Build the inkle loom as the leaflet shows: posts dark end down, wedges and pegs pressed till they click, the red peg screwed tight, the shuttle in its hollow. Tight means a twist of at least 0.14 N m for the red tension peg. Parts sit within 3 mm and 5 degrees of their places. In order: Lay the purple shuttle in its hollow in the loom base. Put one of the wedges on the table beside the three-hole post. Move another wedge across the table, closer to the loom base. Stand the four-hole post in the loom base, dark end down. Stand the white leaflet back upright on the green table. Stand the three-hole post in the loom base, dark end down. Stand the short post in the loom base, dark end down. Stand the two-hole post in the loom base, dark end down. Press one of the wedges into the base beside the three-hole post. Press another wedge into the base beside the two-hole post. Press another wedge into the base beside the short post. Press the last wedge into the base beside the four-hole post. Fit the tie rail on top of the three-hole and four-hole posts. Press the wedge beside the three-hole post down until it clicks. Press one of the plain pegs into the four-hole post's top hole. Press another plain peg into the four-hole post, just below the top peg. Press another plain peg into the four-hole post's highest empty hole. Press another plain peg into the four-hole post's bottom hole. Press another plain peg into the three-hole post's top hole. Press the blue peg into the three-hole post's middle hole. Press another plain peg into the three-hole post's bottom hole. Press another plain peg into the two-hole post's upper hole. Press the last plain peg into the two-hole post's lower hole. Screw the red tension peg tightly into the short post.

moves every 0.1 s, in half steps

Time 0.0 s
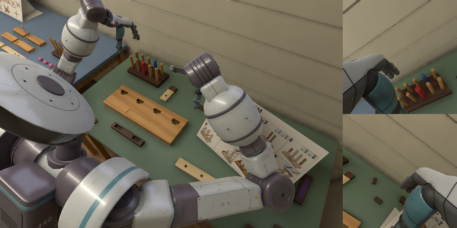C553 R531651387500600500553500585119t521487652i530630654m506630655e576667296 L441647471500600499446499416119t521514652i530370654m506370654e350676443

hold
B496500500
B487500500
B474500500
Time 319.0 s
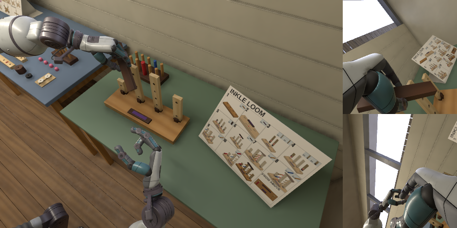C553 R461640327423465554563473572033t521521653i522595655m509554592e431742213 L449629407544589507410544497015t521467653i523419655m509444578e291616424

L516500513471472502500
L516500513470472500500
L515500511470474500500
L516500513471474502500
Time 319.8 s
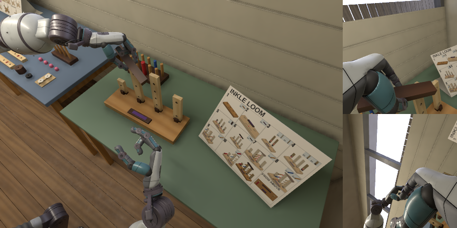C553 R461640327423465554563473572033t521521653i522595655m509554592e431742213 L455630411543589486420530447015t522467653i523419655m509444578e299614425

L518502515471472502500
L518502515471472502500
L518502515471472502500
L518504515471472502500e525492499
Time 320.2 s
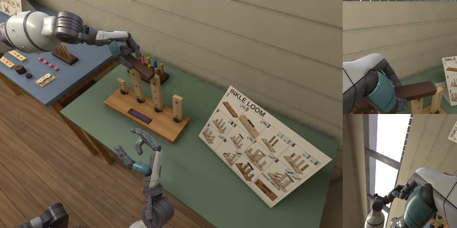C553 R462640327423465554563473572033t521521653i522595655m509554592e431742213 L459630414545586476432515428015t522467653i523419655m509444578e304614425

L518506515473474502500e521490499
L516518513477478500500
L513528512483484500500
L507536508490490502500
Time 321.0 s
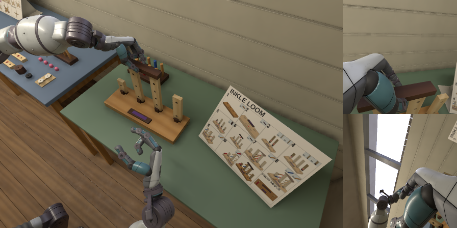C553 R462640327423465554563473572033t521521653i522595655m509554592e431742213 L462638417549582469446500416015t522467653i523419655m509444578e308616425

hold
hold
L502500499506502493500
L504502499515504484500
L502504495524504478500
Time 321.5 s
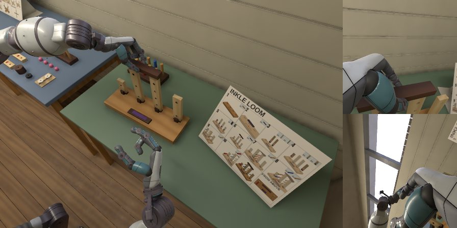C553 R462640327423465554563473572033t521521653i522595655m509554592e431742213 L463638417552581472445507417015t522467653i523419655m509444578e306617426

L497506493528502479500e473514502
L496504491523500483500
L498506494
L501504497
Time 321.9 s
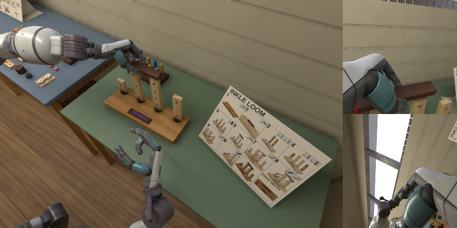C553 R461640327423465554563473572033t521521653i522595655m509554592e431743213 L463639416560578483446525420015t522467653i523419655m509444578e303620426

L501506502
L501504502
L501502504
L504500505
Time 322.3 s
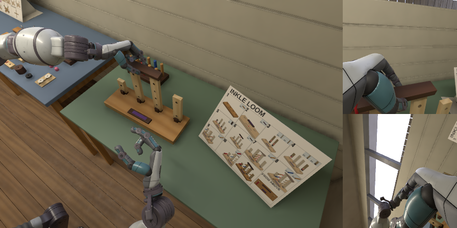C553 R461640327423465554563473572033t521521653i522595655m509554592e431743213 L463640416561578483446525420015t522467653i523419655m509444578e303620426

L505500507
L504500505496500501500
L504502505491500505500
L504504505485500510500
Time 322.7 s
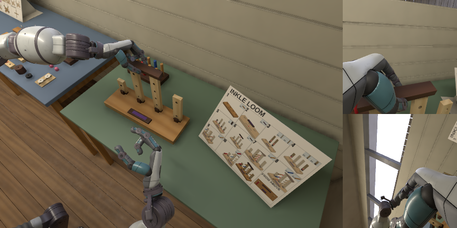C553 R461640327423465554563473572033t521521653i522595655m509554592e431743213 L464640417560578481446522419015t522467653i523419655m509444578e304620426

L504506505482500513500
L504508505482500513500
L504512505482500513500
L501514504485500510500e510490498
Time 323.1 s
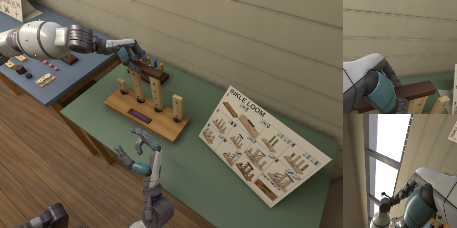C553 R461640327423465554563473572033t521521653i522595655m509554592e431743213 L464640418553580471445507417015t523467653i523419655m509444578e307619426

L500500500505500496500e494500500
L499498498512500493500e492506501
hold
hold
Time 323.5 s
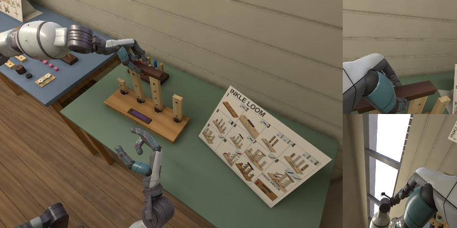C553 R461640327423465554563473572033t521521653i522595655m509554592e431742213 L464640417554580473445509417015t523467653i523419655m509444578e306619426

hold
hold
L500498500
L500492500
L500490500495500504500
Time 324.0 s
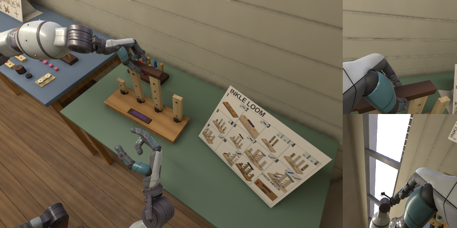C553 R462640327423465554563473572033t521521653i522595655m509554592e431742213 L464639417554580473445509417015t523467653i523419655m509444578e306619426

L499488498489500506500
L501492497489500506500
L499494498491500505500
hold
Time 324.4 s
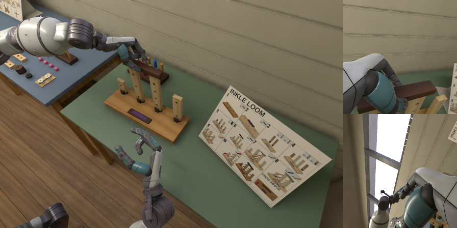C553 R462640327423465554563473572033t521521653i522595655m509554592e431742213 L464638417550580467444501417015t523467653i523419655m509444578e308617426

hold
hold
L499500498502502499500
L496500495514502493500
L493500492527502486500
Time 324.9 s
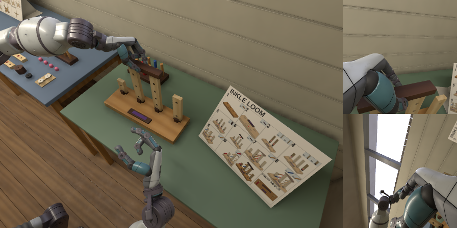C553 R462640327423465554563473572033t521521653i522595655m509554592e431742213 L464638417550580468444502417015t523467653i523419655m509444578e307618426

L490502491532502482500e470508500
L494504489527502481500
L497506493517500487500
L499508498507500495500
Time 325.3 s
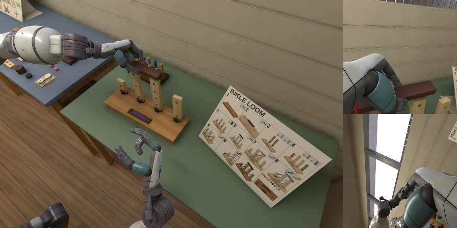C553 R461640327423465554563473572033t521521653i522595655m509554592e432743213 L463638416559579483444525421015t523467653i523419655m509444578e302620426

Lt502473492
L501504502
L503502503
L504502505
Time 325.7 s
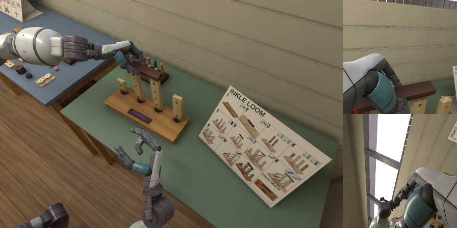C553 R461640327423465554563473572033t521521653i522595655m509554592e432743213 L463640416560578484445526421015t522467653i523419655m509444578e302620426

L504500505
L504500505
L504502505495500504500
L502504506488500509500
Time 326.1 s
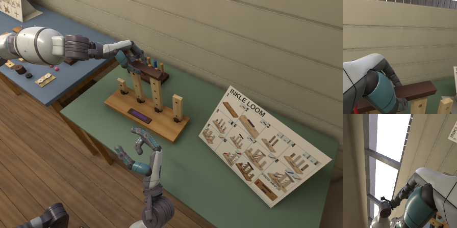C553 R461640327423465554563473572033t521521653i522595655m509554592e432743213 L464640417560578484445526421015t522467653i523419655m509444578e303620426

L504506505481500511500
L505508507480500514500
L504510505482500513500
L501514504483500513500
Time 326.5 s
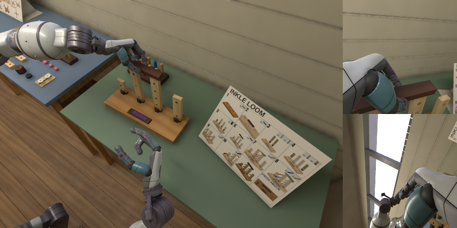C553 R461640327423465554563473572033t521521653i522595655m509554592e432743213 L464640417553580473443510419015t523467653i523419655m509444578e306619426

L500500500505500496500
hold
hold
hold
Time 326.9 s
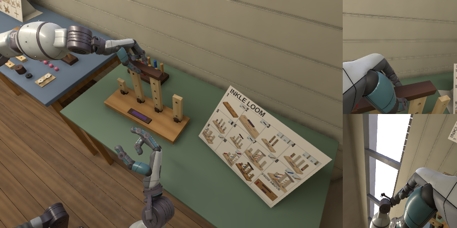C553 R461640327423465554563473572033t521521653i522595655m509554592e432743213 L464640417554580474443513419015t522467653i523419655m509444578e306619426

hold
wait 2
L500498500
L500492500499500503500
L500490500493500505500
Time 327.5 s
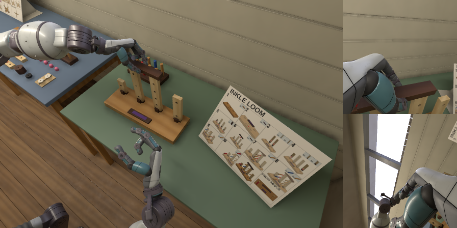C553 R462640327423465554563473572033t521521653i522595655m509554592e432743213 L464639417553580474443512419015t522467653i523419655m509444578e306619426

L500490500488498509500
L497494499488498509500
L499494498491500505500
hold
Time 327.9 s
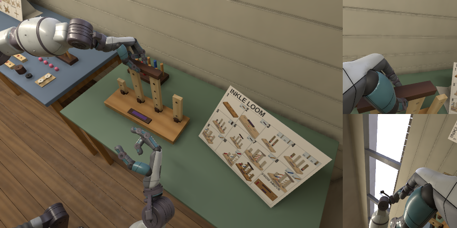C553 R462640327423465554563473572033t521521653i522595655m509554592e432743213 L464638417550581468443503418015t522467653i523419655m509444578e308618426

hold
hold
hold
hold
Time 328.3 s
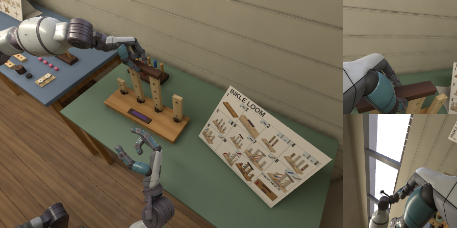C553 R462640327423465554563473572033t521521653i522595655m509554592e432743213 L464638417550581468443503418015t522467653i523419655m509444578e308618426

hold
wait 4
Lt501472492i505529490
L497500497509500495500
L495500491518498487500e477500500
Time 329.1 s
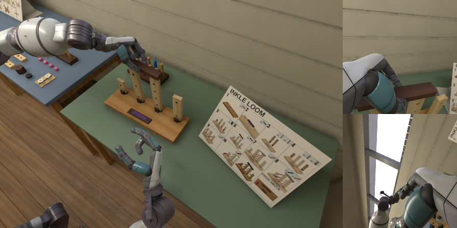C553 R462640327423465554563473572033t521521653i522595655m509554592e432743213 L464638417552581471443507418015t520467653i523420655m509444578e307618426

L492502490525498482500
L494502489525500482500t505471491i505528490
L495508493517500487500
L499506498
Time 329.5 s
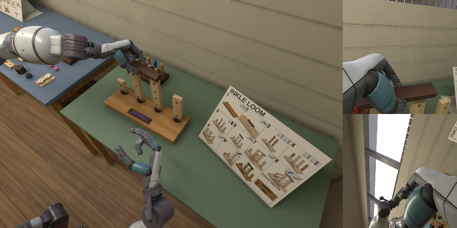C553 R461640327423465554563473572033t521521653i522595655m509554592e431743213 L463639416560578483445525420015t520467653i524420655m509444578e303620426

L502504499
L503504501
hold
L502502506
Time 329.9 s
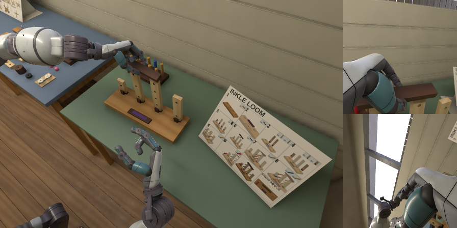C553 R462640327423465554563473572033t521521653i522595655m509554592e432743213 L463639416560578483445525420015t520467653i524420655m509444578e303621426

L503500507
L505500507
L504502505493500505500t506471491
L503504503486500509500
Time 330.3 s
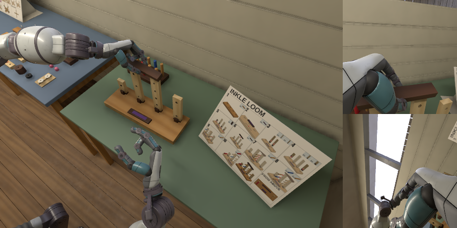C553 R461640327423465554563473572033t521521653i522595655m509554592e431743213 L464640417560578482445523420015t520467653i524420655m509444578e303621426

L504506505483500513500
L504508505482500513500
L505510507482500513500e516488498
L504514505483500513500e516490498
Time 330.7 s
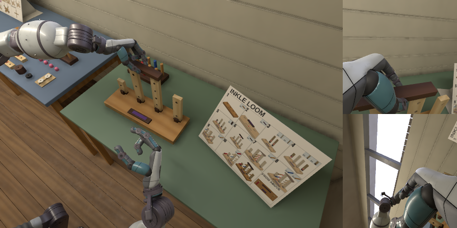C553 R461640327423465554563473572033t521521653i522595655m509554592e431743213 L464640417552580471444506418015t522467653i524420655m509444578e306619426

L500500500505500496500e496506501
Le490512502
hold
hold
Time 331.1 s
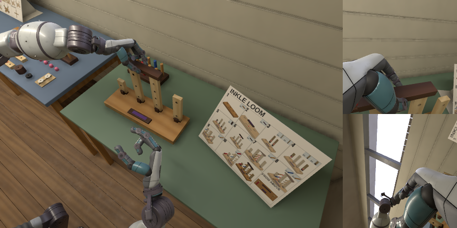C553 R461640327423465554563473572033t521521653i522595655m509554592e431743213 L464640417554580473444511418015t522467653i524419655m509444578e306619426

hold
hold
L500496500
L500492500499500503500
L500490500495500504500
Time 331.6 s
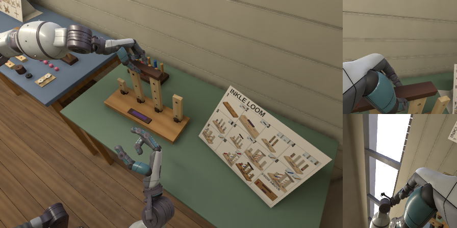C553 R461640327423465554563473572033t521521653i522595655m509554592e431743213 L464639417554580473444510418015t522467653i524420655m509444578e306619426

L499490498490500508500
L499492498490500508500
L501492497491500505500
hold
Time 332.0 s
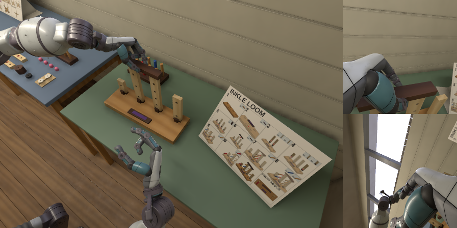C553 R462640327423465554563473572033t521521653i522595655m509554592e431743213 L464638417550581469443503418015t522467653i524420655m509444578e308618426

L500498500498500501500
L498500501
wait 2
Lt505472491
L499502498506498498500
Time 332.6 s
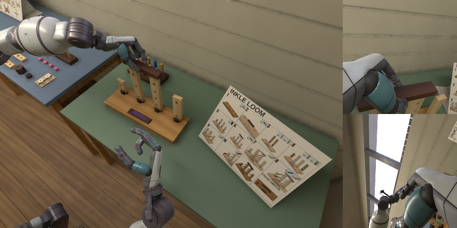C553 R462640327423465554563473572033t521521653i522595655m509554592e431743213 L464638417550580468444502417015t522467653i524420655m509444578e308618426

L496502495514496493500
L493502492522496485500
L490502491525498482500e475510501
L493506492522498485500e479510501
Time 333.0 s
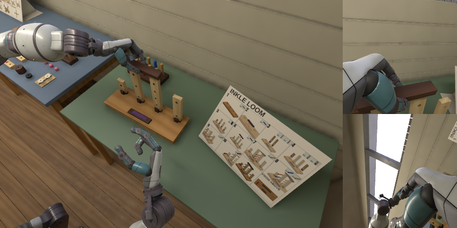C553 R461640327423465554563473572033t521521653i522595655m509554592e431743213 L463638416558579481446519418015t523467653i524420655m509444578e304619426

L498506494512500491500e487504500
hold
L501504502
L501502504
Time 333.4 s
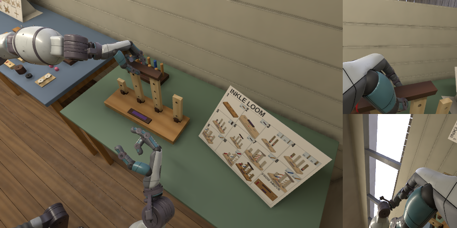C553 R462640327423465554563473572033t521521653i522595655m509554592e431742213 L463639416560578483447523419015t523467653i524420655m509444578e303620426

L501502504
L504500505
L504500505
L504502505496500501500
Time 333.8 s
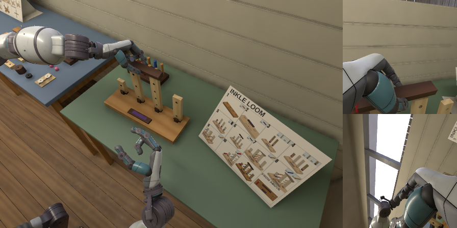C553 R462640327423465554563473572033t521521653i522595655m509554592e431742213 L463640417560578483447523419015t523467653i524420655m509444578e303620426

L504504505491500505500
L504504505485500510500
L504506505482500513500
L504508505480500514500
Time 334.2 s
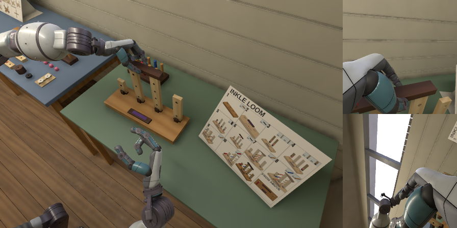C553 R461640327423465554563473572033t521521653i522595655m509554592e431742213 L464640417554580475446510417015t524467653i524419655m509444578e306619426

L502512506482500513500
L501514504485500510500
L500500500502500499500
hold
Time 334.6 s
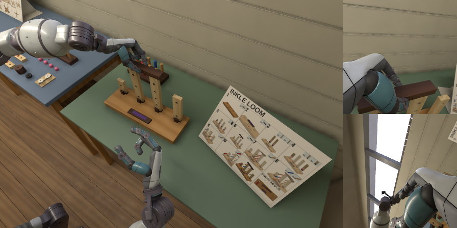C553 R461640327423465554563473572033t521521653i522595655m509554592e431742213 L464640417552580470445505416015t524467653i524419655m509444578e307618426

hold
hold
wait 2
L501498502
L500494500
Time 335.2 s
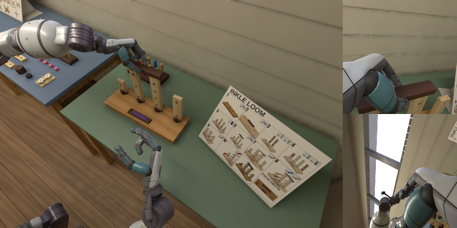C553 R461640327423465554563473572033t521521653i522595655m509554592e431742213 L464640418552580471445505416015t524467653i524420655m509444578e307618426

L502488499496500501500t502472491
L501486497495500504500
L499488498493500505500
L499494498495498504500
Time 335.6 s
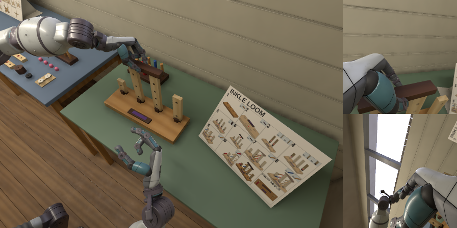C553 R462640327423465554563473572033t521521653i522595655m509554592e431742213 L464638417550580468445501416015t523467653i524420655m509444578e308617426

hold
L499500498498500501500
hold
hold
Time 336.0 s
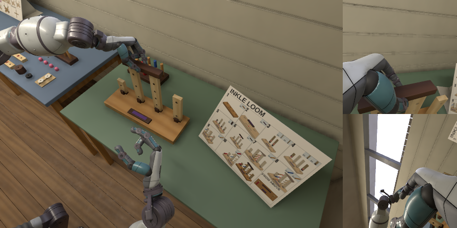C553 R461640327423465554563473572033t521521653i522595655m509554592e431742213 L464638417550580467446500416015t523467653i524420655m509444578e308617425

hold
L499500498504502499500
L499500496511502496500
L496500495516504492500
L496500495520504490500
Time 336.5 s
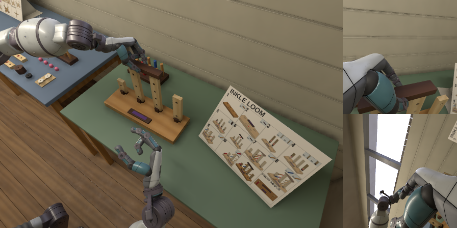C553 R462640327423465554563473572033t521521653i522595655m509554592e431742213 L464638416551581471445505417015t523467653i524420655m509444578e307618426

L496502495521504488500e481506501
L495504493524502485500
L495506491520500486500
L496506495512500491500
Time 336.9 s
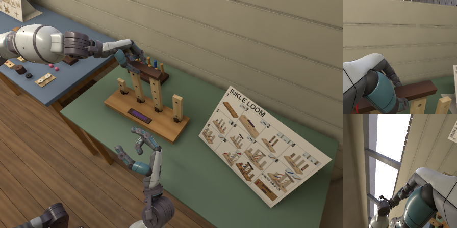C553 R462640327423465554563473572033t521521653i522595655m509554592e432743213 L463639416558580483445524420015t523467653i524420655m509444578e303620426

L500504500t502472492
L501506502
L503506501
L503502503
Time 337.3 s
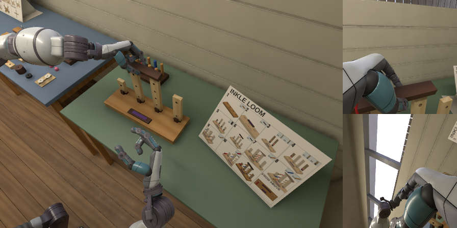C553 R462640327423465554563473572033t521521653i522595655m509554592e432743213 L463640416559579485445526421015t523467653i524420655m509444578e303621426

L504500505
L502500506
L502502506497500503500
L504504505491500505500
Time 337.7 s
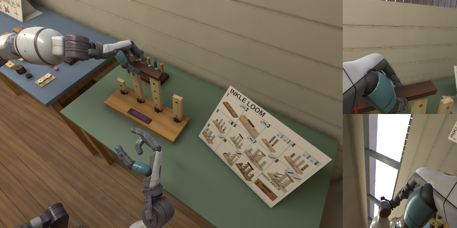C553 R462640327423465554563473572033t521521653i522595655m509554592e432743213 L463640417559579484445526421015t523467653i524420655m509444578e304621426

L504506505485500510500e512486498
L505506507482500513500
L505510507480500514500
L504512505482500513500
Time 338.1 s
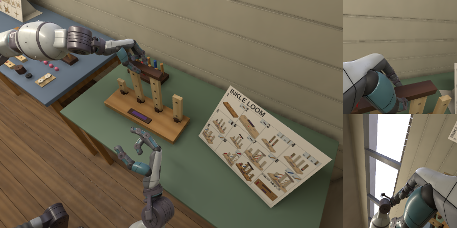C553 R461640327423465554563473572033t521521653i522595655m509554592e432743213 L464640417554581476443513419015t523467653i524420655m509444578e306618426

L501502502502500499500
hold
hold
hold
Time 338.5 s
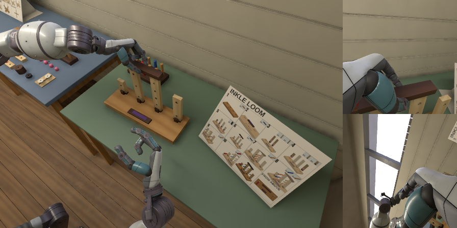C553 R461640327423465554563473572033t521521653i522595655m509554592e432743213 L464640418553581475443512419015t523467653i524420655m509444578e306619426

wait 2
L500496500
L500492500498500501500t501472491
L500490500493500505500
L499490498488500509500
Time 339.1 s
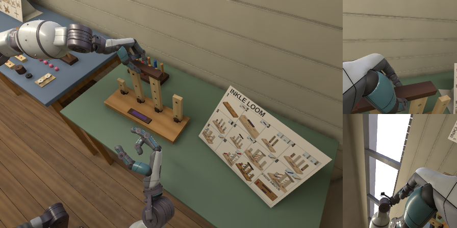C553 R462640327423465554563473572033t521521653i522595655m509554592e432743213 L464639417552581473443510418015t522467653i524420655m509444578e307618426

L499492498488500509500
L499494498491500505500
hold
L500498500498500501500
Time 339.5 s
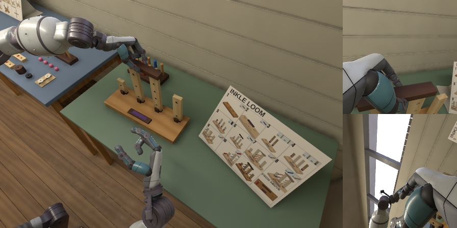C553 R462640327423465554563473572033t521521653i522595655m509554592e432743213 L464638417549581468443503418015t521467653i524420655m509444578e308617425

hold
hold
hold
hold
hold
